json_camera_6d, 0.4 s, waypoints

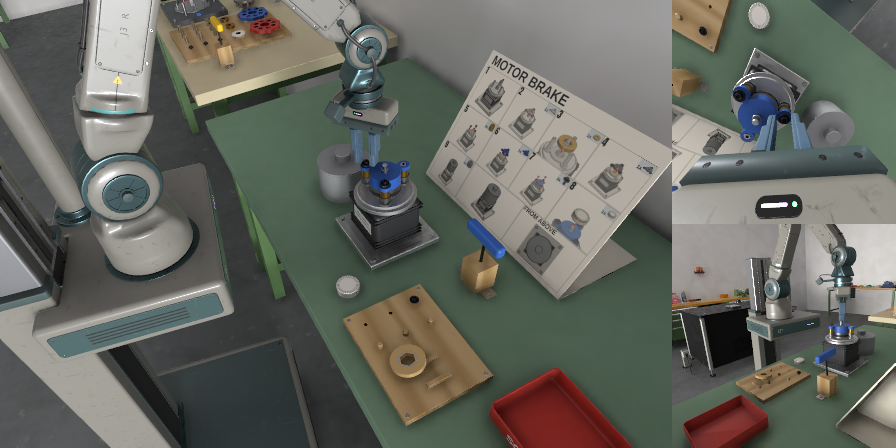R 57 -127 921, 8 72 69, -88 -28 39, 21. Base. Camera 737, -8 -71 -70
{"arm": {"position": [0.057, -0.127, 0.921], "rotation": [-0.477, 0.638, -0.604, -0.875, -0.283, 0.392], "gripper": 0.021}, "base": [0.000, 0.000, 0.000]}

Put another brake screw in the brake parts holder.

{"arm": {"position": [0.057, -0.126, 0.920], "rotation": [-0.478, 0.642, -0.600, -0.875, -0.287, 0.390], "gripper": 0.000}, "base": [0.000, 0.000, 0.000]}
